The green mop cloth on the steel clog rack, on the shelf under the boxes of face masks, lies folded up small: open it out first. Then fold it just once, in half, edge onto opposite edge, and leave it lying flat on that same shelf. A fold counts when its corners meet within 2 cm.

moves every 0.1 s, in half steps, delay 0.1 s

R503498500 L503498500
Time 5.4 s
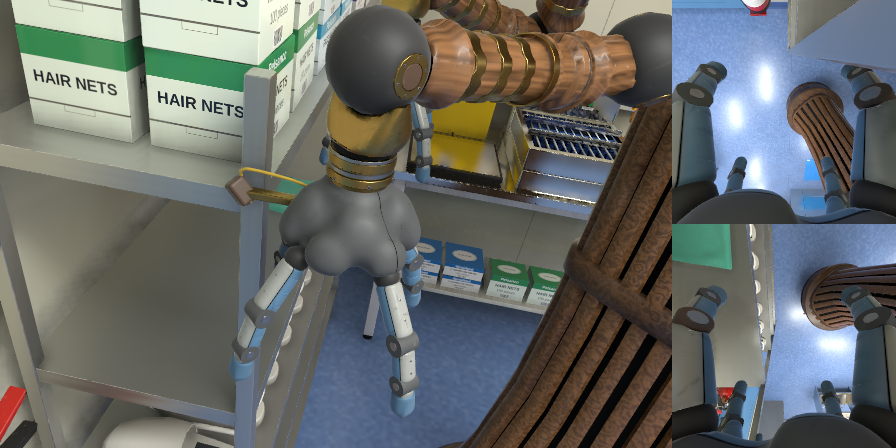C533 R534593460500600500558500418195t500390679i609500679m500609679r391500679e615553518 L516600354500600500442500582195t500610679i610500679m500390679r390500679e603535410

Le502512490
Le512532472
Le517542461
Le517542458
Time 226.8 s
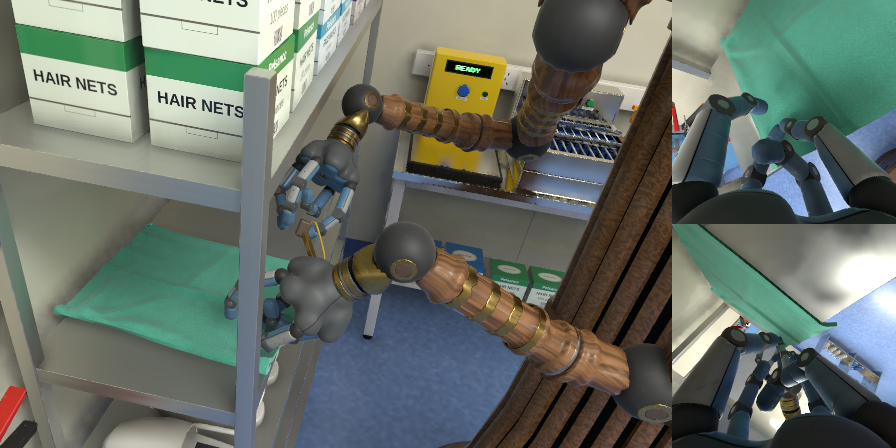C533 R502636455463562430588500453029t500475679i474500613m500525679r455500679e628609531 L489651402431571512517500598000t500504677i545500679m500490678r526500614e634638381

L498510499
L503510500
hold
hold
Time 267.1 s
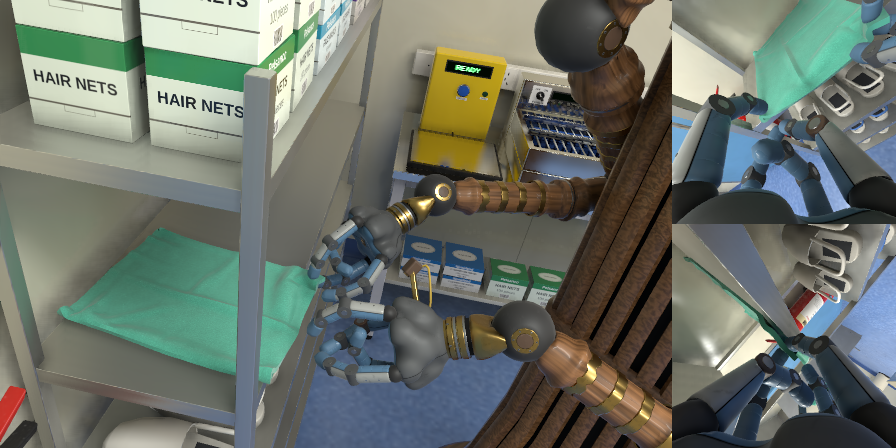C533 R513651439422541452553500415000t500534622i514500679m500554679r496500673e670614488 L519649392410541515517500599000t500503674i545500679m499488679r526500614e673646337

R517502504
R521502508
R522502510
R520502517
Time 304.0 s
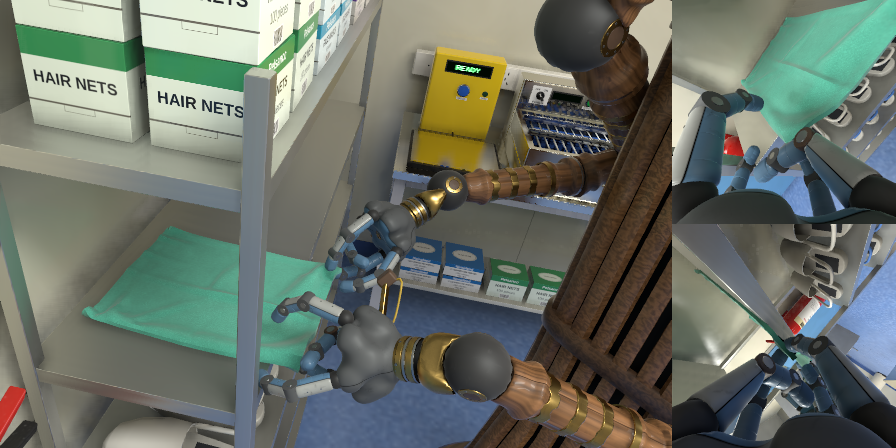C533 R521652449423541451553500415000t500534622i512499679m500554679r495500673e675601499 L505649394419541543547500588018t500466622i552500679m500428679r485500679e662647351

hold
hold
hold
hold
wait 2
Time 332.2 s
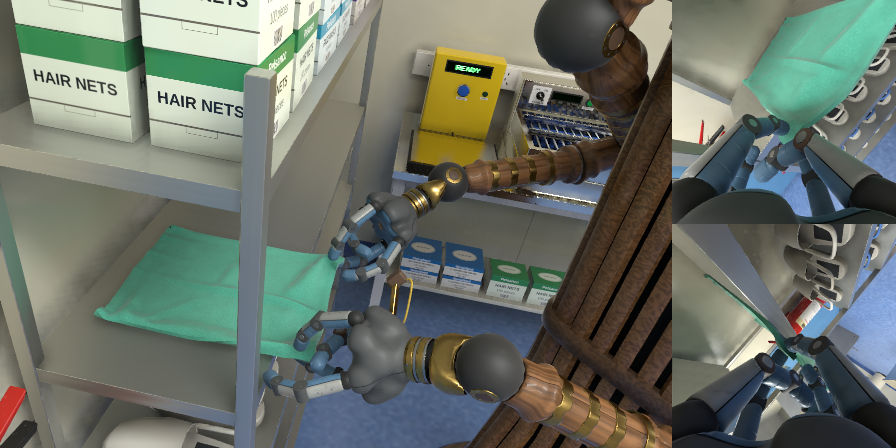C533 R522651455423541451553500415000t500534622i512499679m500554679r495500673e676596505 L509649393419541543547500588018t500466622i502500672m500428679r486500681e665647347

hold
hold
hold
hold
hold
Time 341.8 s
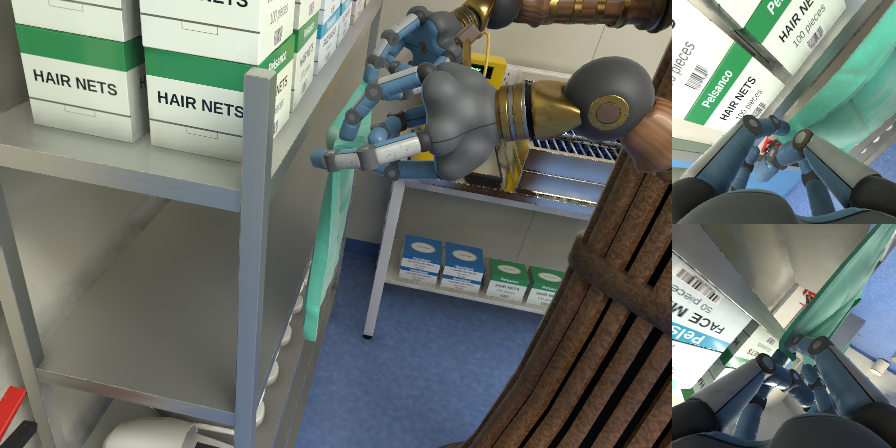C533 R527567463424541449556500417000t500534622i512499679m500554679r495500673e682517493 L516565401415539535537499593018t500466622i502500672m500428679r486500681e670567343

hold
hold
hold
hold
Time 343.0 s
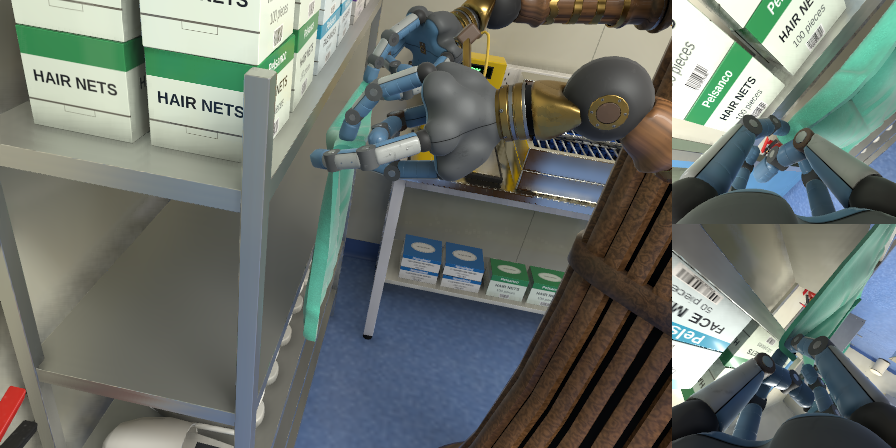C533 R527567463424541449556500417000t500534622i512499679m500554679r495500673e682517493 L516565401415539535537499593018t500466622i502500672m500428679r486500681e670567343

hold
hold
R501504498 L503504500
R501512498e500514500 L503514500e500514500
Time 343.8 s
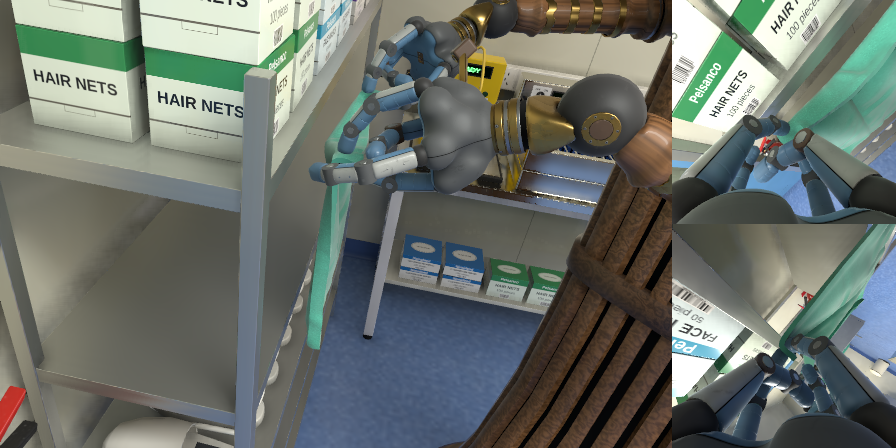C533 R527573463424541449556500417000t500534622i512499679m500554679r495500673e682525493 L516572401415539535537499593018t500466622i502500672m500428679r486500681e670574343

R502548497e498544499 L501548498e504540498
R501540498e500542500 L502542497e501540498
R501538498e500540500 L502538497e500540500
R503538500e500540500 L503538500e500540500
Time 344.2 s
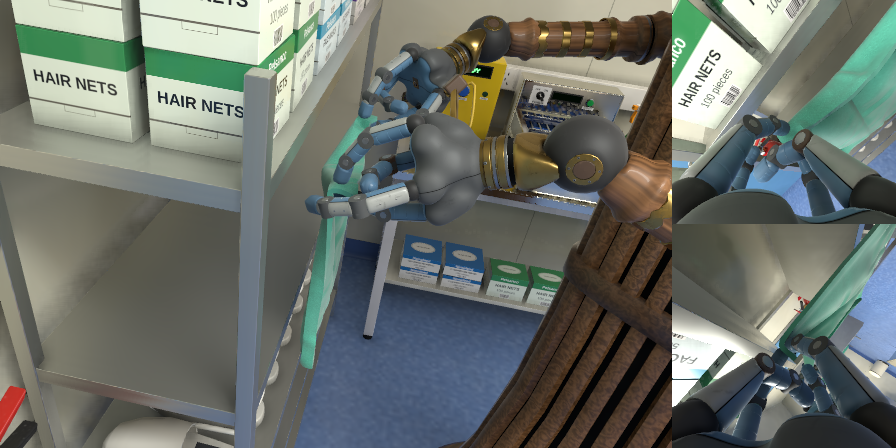C533 R527584463424541449556500417001t500534622i512499679m500554679r495500673e682534493 L516583401415539535537499593018t500466622i502500672m500428679r486500681e671583343

R503540500e500540500 L503540500e500540500
R501538498e500540500 L501538498e500540500
R501538498e500540500 L501538498e499540502
R501536498e500540500 L501536498e499540502
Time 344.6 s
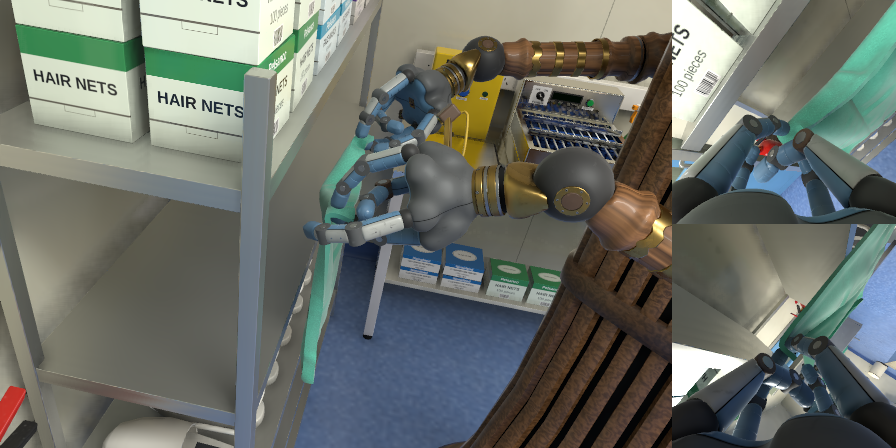C533 R527593463424541449556500417000t500534622i512499679m500554679r495500674e682544493 L516591401415539535537499593018t500466622i502500672m500428679r486500681e671592343

R503538500e500540500 L501538498e500540500
R503538500e500540500 L501538498e500540500
R501538498e499540502 L501540498e500540500
R501536498e499540502 L503538500e500540500
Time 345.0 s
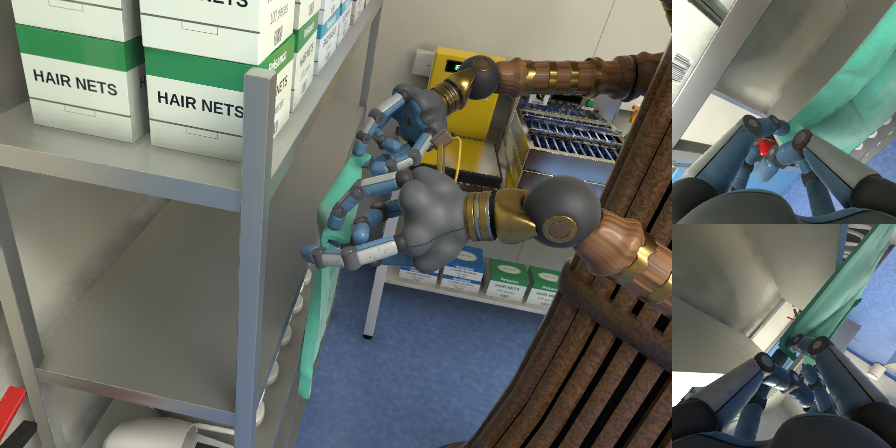C533 R527602463424541449556500417001t500534622i512499679m500554679r495500674e682552493 L516600401415539535537499593018t500466622i502500672m500428679r486500681e671601343

R501538498e500540500 L503538500e500540500
R503538500e500540500 L501538498e500540500
R501540498e500540500 L501540498e500540500
R501538498e500540500 L501538498e500540500
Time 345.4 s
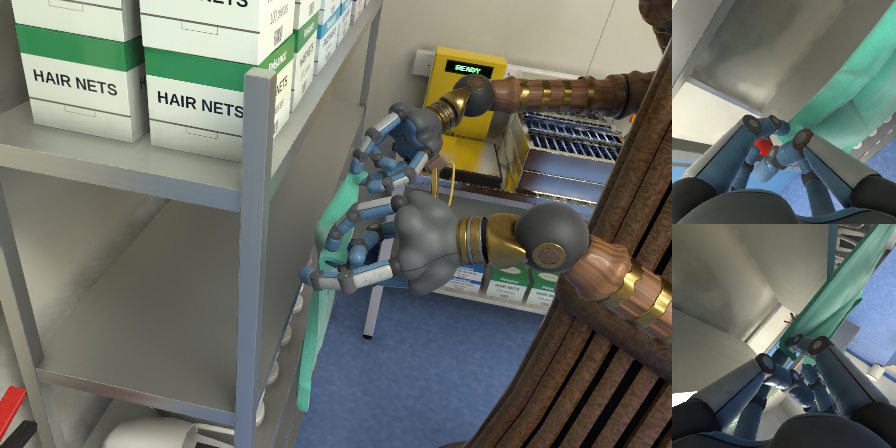C533 R527609463424541449556500417000t500534622i512499679m500554679r495500674e682559493 L516608401415539535537499593018t500466622i502500672m500428679r486500681e671608343

R501534498e502538501 L501534498e499540502
R503526500e502534504 L503526500e498540503
R501514498e500522503 L503514500e499526502
R501504498 L501504498e498508499
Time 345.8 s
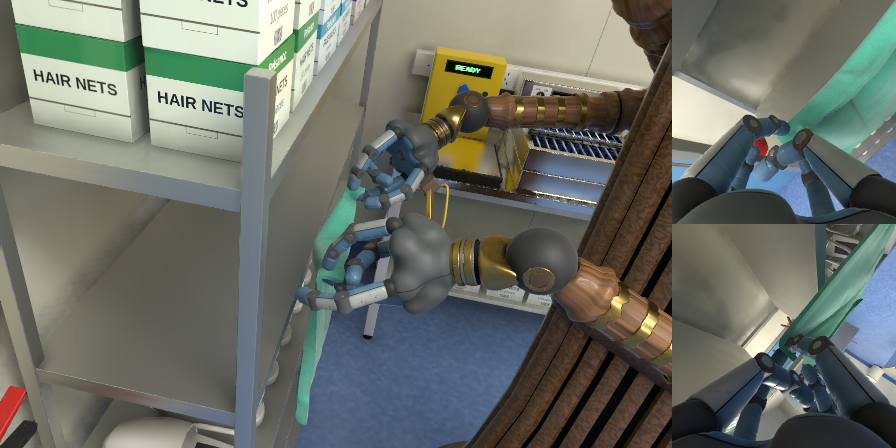C533 R527617463424541449556500417000t500534622i512499679m500554679r495500674e682569493 L516616401415539535537499593018t500466622i502500672m500428679r486500681e670618344

hold
hold
hold
hold
hold
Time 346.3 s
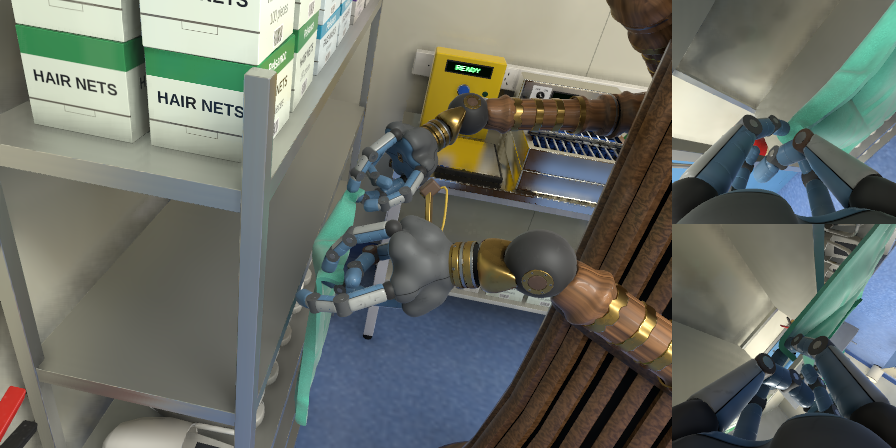C533 R527618463424541449556500417000t500534622i512499679m500554679r495500674e682569493 L516616401415539535537499593018t500466622i502500672m500428679r486500681e670618343

R501500498 L501500498
R493498500499500502500 L493500500499500502500
R482498502 L482498502500498503500
R465496505498502503500e473542486 L465496508502496504500
R450496509495502507500e462564466 L449496511501496506500
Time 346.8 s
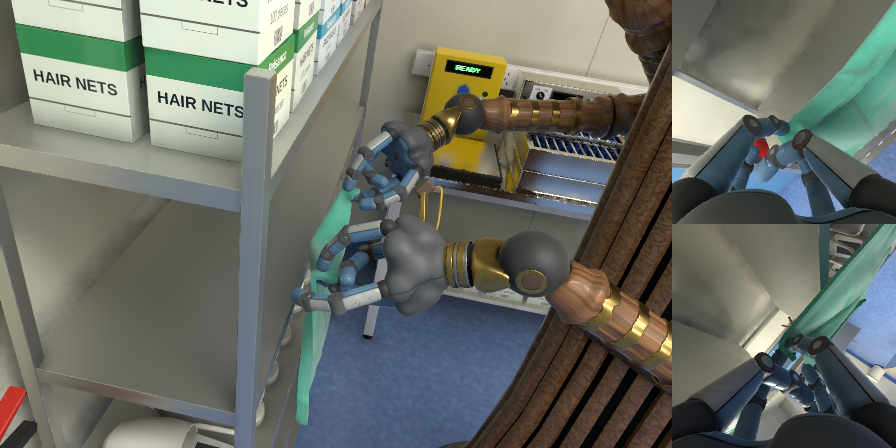C533 R522617464423539449555500417001t500534622i512499679m500554679r495500674e679573492 L511616402413537534536500593018t500466622i502500672m500428679r486500681e667618347

R440494512496502509500e454562478 L442496510501496506500
R438494513497502508500e451550497 L440496509503496507500
R439496511495504507500e449546503 L439496511501496508500
R440496509495504507500 L439494511501494508500
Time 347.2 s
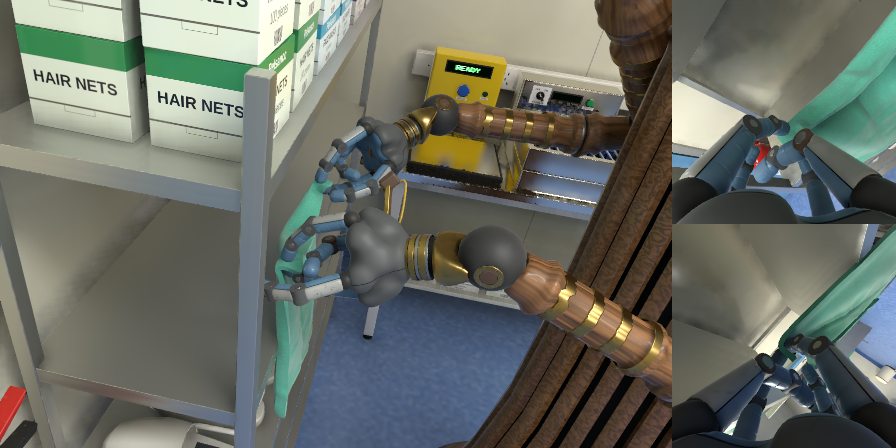C533 R510616466421533449554500416000t500534622i512499679m500554679r495500674e670583490 L499615404411533532534500594018t500466622i502500672m500428679r486500681e660618354

R442494510497506508500e450534512 L442494510503494507500
R442494510498508506500e453526516 L442494510501496506500
R439496511498508506500e451530507 L440496509501496506500
R439496511498508506500 L440496509503496507500
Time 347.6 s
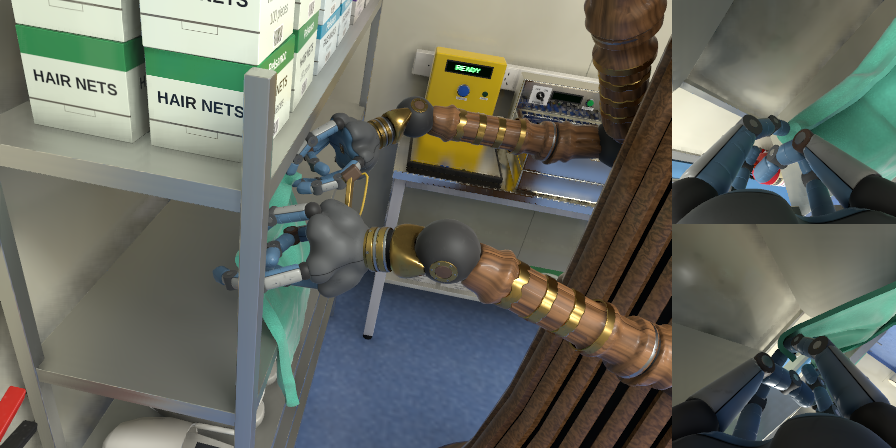C533 R494615469417527451551500414000t500534622i512499679m500554679r495500674e656593493 L483614407409528529530501595018t500466622i502500672m500428679r486500681e647615366

R440496509498508503500 L440496509
R442496510498508503500 L440496509501496506500
R442496510498508506500 L440496509501496506500
R442498510498508506500 L440498512501496506500
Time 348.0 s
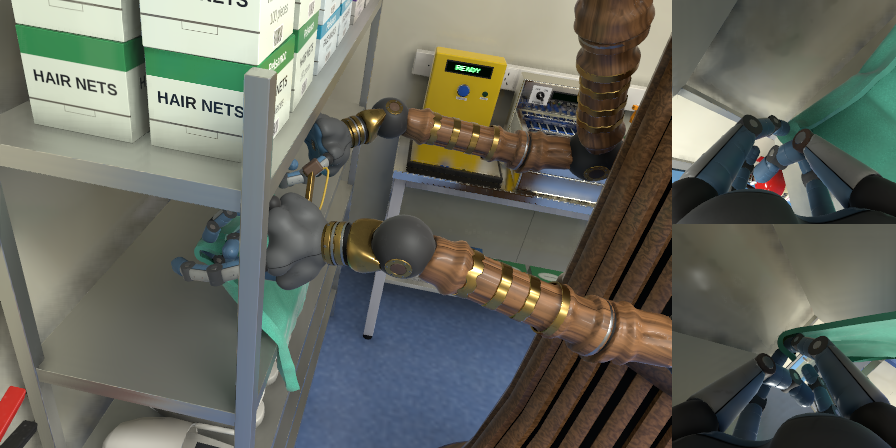C533 R479615472414524455546500411000t500534622i512499679m500554679r495500674e644601491 L468614410407524527528501596018t500466622i502500672m500428679r486500681e636611373

R442498510499508504500 L440498512502498504500
R442498510500508503500 L442498513500498503500
R439498511499510502500 L442498510500498503500
R440498509499510502500 L442498510
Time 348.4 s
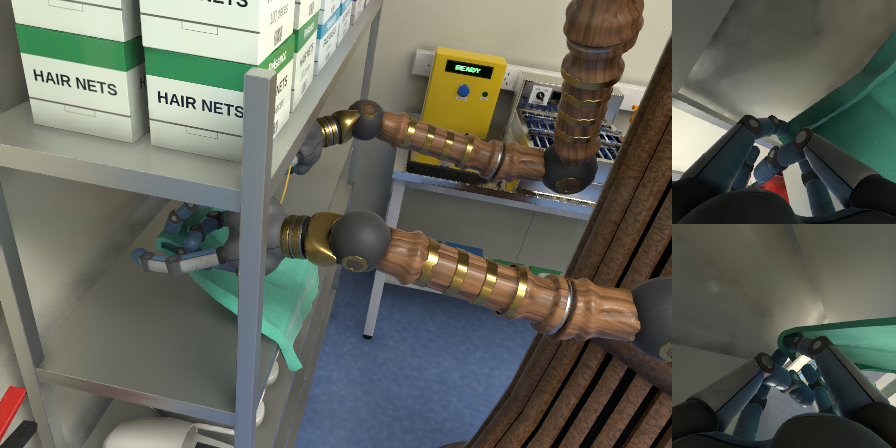C533 R465615474411521460541500409000t500534622i512499679m500554679r495500674e631608486 L454614412406521526527501596018t500466622i502500672m500428679r486500681e624606379

R442498510499508502500 L442498510500498503500
R443498512500508503500 L444496510
R453498508500508503500 L450498509
R462496505 L461498507502500501500
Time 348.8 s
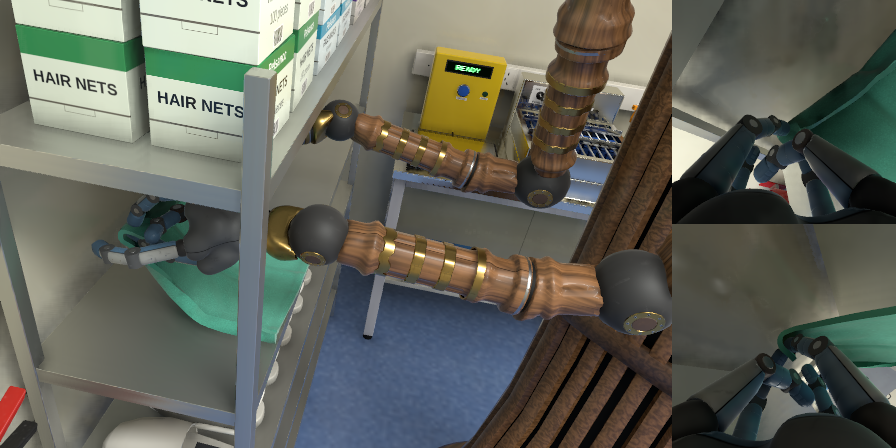C533 R453615477409519463537500407001t500534622i512499679m500554679r495500674e620612481 L442614415405520525526501597018t500466622i502500672m500428679r486500681e614600381

R475496504500504500500 L478496504
R488496504500504500500 L489498502
R497498500 L496496502
hold
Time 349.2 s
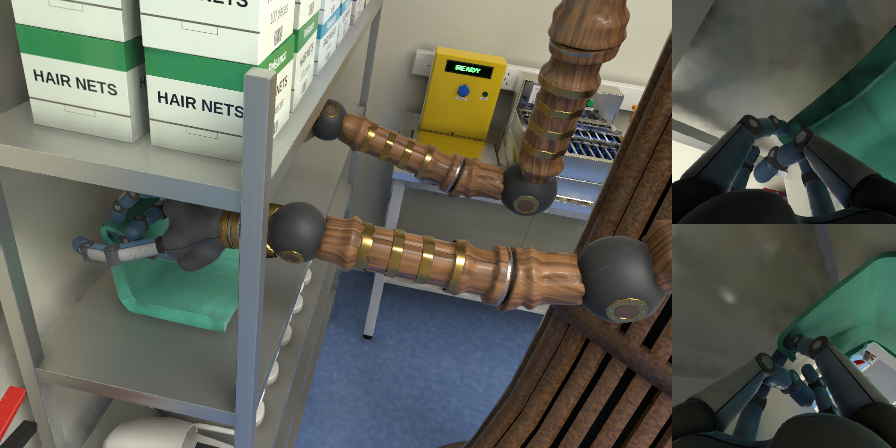C533 R447615478408519466535500406000t500534622i512499679m500554679r495500674e613614476 L436614416405519525526500597018t500466622i502500672m500428679r486500681e607595382

hold
hold
hold
hold
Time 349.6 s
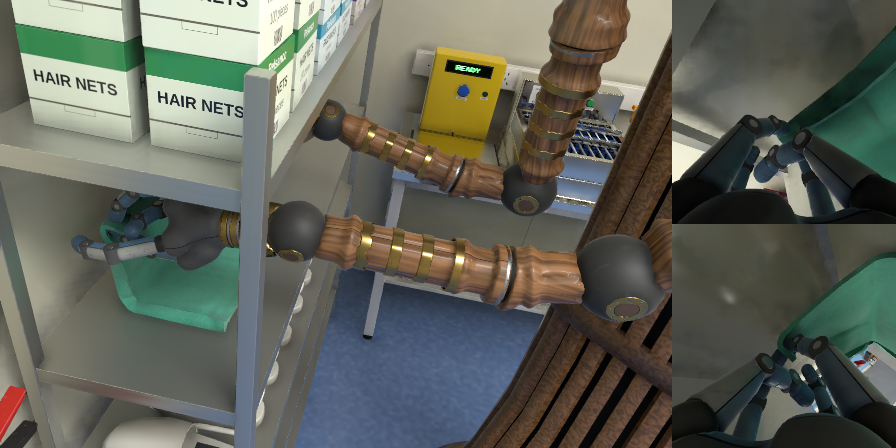C533 R447615478408519466535500406001t500534622i512499679m500554679r495500674e613614476 L436614416405519525526500597018t500466622i502500672m500428679r486500681e607595382

R506496499 L506498499
hold
hold
hold
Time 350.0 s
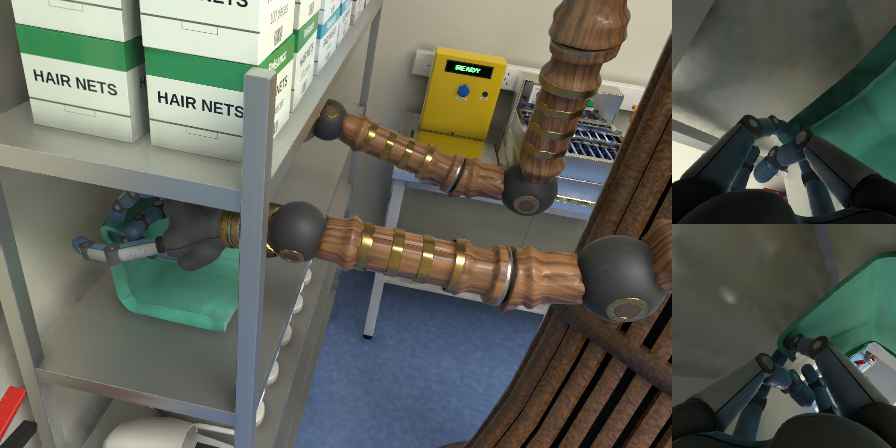C533 R447615478408519466535500406000t500534622i512499679m500554679r495500674e613614477 L437614416405519525526500597018t500466622i502500672m500428679r486500681e607595382

L503496500
R503496500
hold
hold
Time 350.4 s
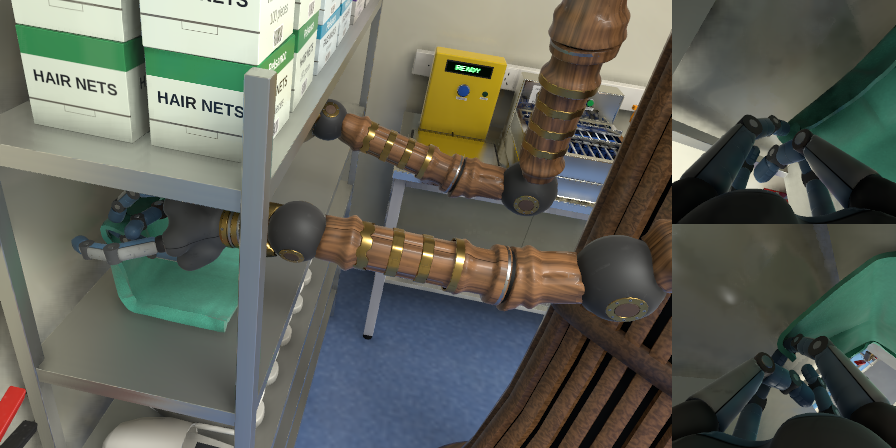C533 R447615478408519466535500406001t500534622i512499679m500554679r495500674e613614477 L436614416405519525526500597018t500466622i502500672m500428679r486500681e607595382

hold
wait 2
R511500498 L511498498
R519502497501500498500 L519500497498500499500
R533504494502498497500 L532504496498500496500
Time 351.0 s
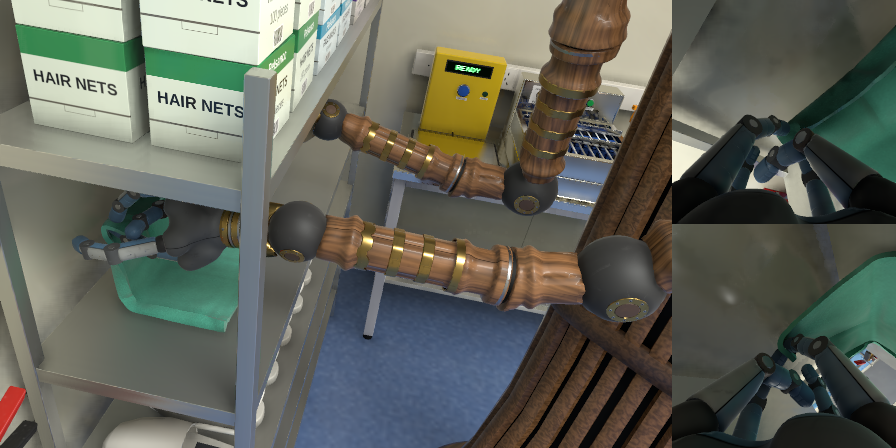C533 R448615478408519466535500406000t500534622i512499679m500554679r495500674e614614477 L437614415405519525526500597018t500466622i502500672m500428679r486500681e607596382

R543506494502496497500 L543508494499500494500
R547510492501496496500 L548512490499500494500
R548516490502496494500 L548514490499500494500
R546518490503496492500 L546518490497500493500
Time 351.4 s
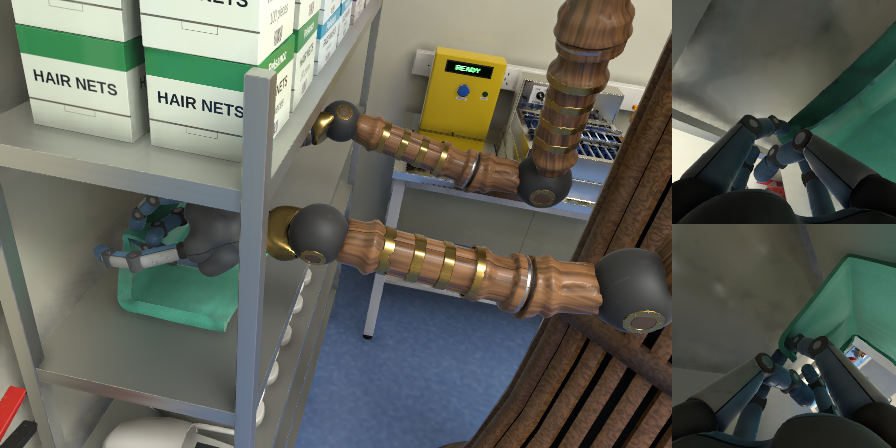C533 R457618476410523464537500407001t500534622i512499679m500554679r495500674e625610483 L447617414406524525526500597018t500466622i502500672m500428679r486500681e618602382

R545520492504496491500 L543522491497500493500
R543524491504494491500 L542524493499498492500
R542528493505494489500 L541528494497500491500
R541530494505494489500 L541530494495500489500
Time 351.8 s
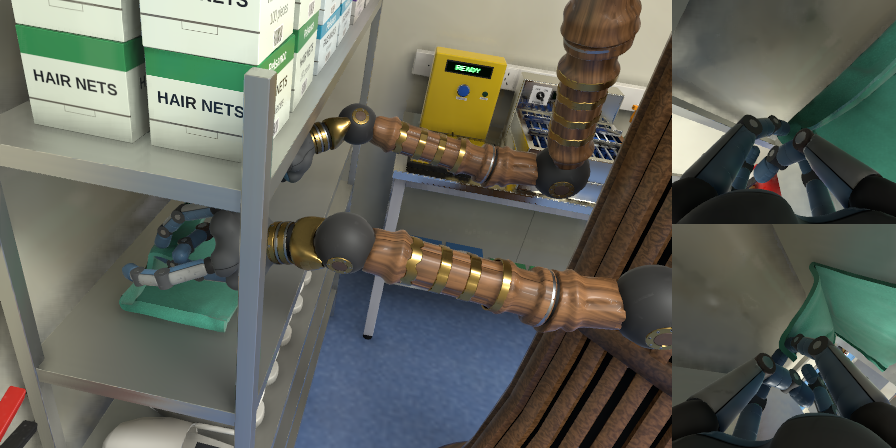C533 R467623474413531462540500408000t500534622i512499679m500554679r495500674e633607487 L456622412408530524526500597018t500466622i502500672m500428679r486500681e625606380

R539532493505494489500 L539532493498500489500
R537532492505496489500 L536534494498500489500
R535534492505496486500 L533534494498500489500
R531536495505496486500 L531536495496500488500
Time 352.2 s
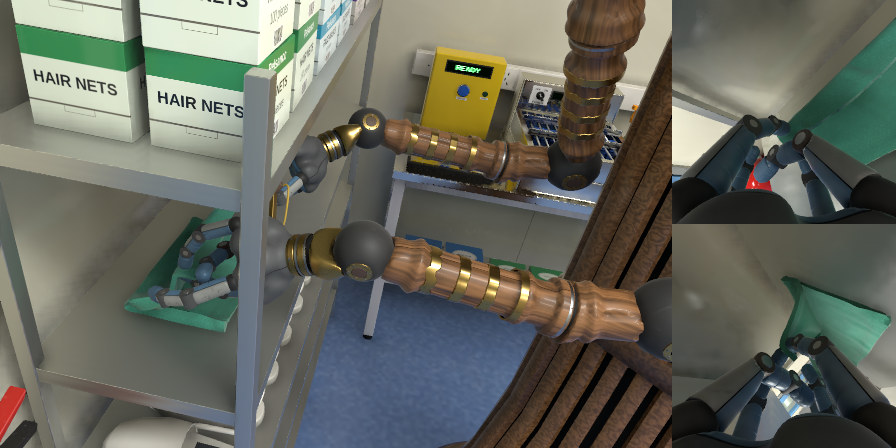C533 R475631472417540461543500409001t500534622i512499679m500554679r495500674e638604490 L464630411411538524526500597018t500466622i502500672m500428679r486500681e631609378

R528536495506496487500 L528536495496500488500
R523532494505496489500 L524532497497500491500
R521526495504496491500 L519526497496500492500
R514518498505498493500 L514518498497500493500
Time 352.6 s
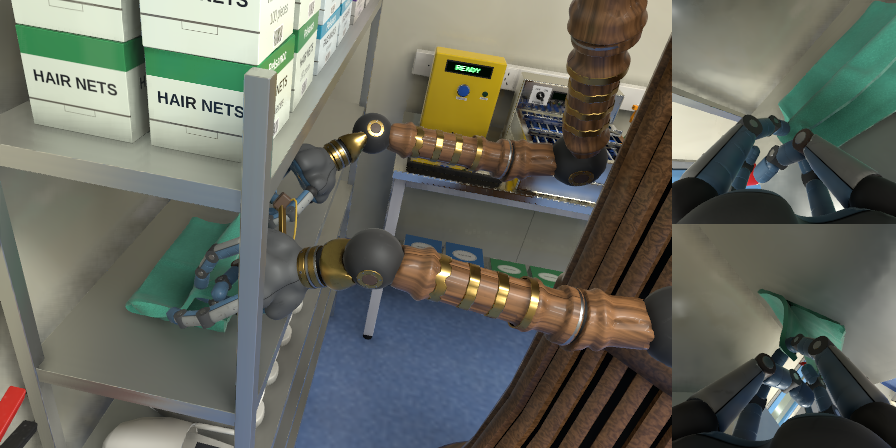C533 R480639471422549461545500411000t500534622i512499679m500554679r495500674e640602492 L469639410414546523526501597018t500466622i501500672m500428679r486500681e633610377

R508510499 L510510500
R506502499501500498500
hold
hold
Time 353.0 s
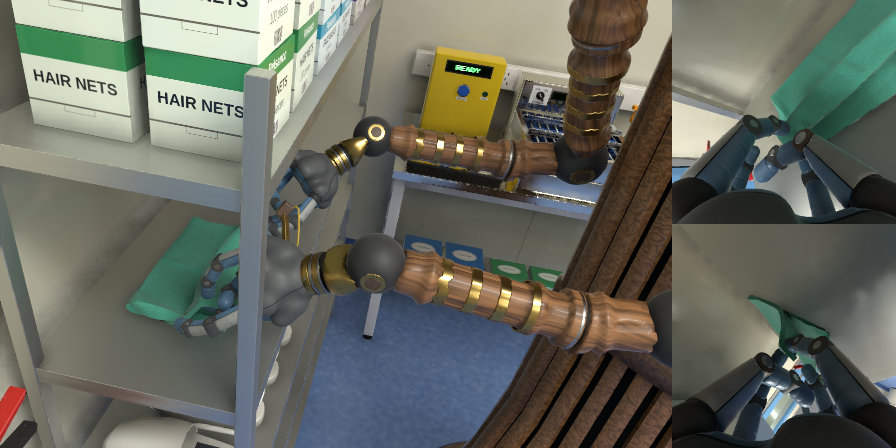C533 R482642471423551461546500411000t500534622i512499679m500554679r495500674e640602492 L471641409415548522526501597018t500466622i501500672m500428679r486500681e634610377

R503498500
hold
hold
R497492500499500502500 L498492499
R492486501498500503500 L492486501500500503500
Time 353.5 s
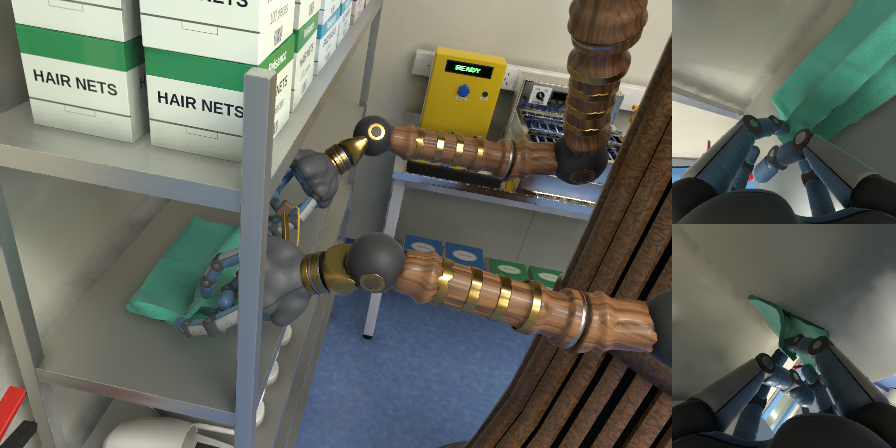C533 R481641471423551461546500411000t500534622i512499679m500554679r495500674e640602492 L470641409415548522526501597018t500466622i501500672m500428679r486500681e633610377

R483478503498502506500 L482478502503500507500
R476470503496504509500 L473470503503500509500
R469464503495504511500 L468466504503500509500
R468464504494504513500 L463462504503500509500
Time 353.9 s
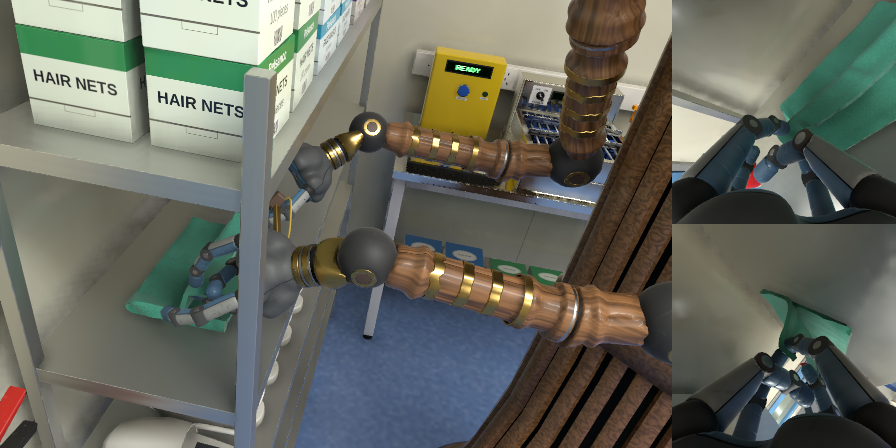C533 R477636472420546461544500410000t500534622i512499679m500554679r495500674e638604491 L465636410413543523526500597018t500466622i501500672m500428679r486500681e631609378

R467464506495504511500 L463464504502500511500
R463464504495502511500 L463462504502500511500
R462464505496504509500 L463464504503500509500
R462464505496504509500 L461462507503500509500
